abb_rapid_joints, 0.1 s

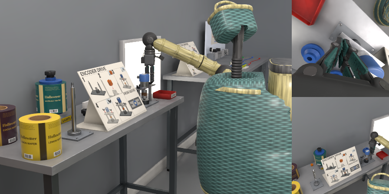R joints 149 83 57 100 100 114 -171, 562 -649 142, 0 0 -100, -14 99 0, 3. Torso joints 441. Camera 16 1579 519, 24 -95 -21, -97 -25 0
MoveAbsJ [148.7,83.4,57.2,100.2,100.4,113.9,-170.9], vmax, fine, tool0;
g_MoveTo 3.2;
Set_torso [441.5];

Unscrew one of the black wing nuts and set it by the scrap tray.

MoveAbsJ [140.3,84.3,67.0,100.5,99.7,115.0,-171.5], vmax, fine, tool0;
g_MoveTo 19.2;
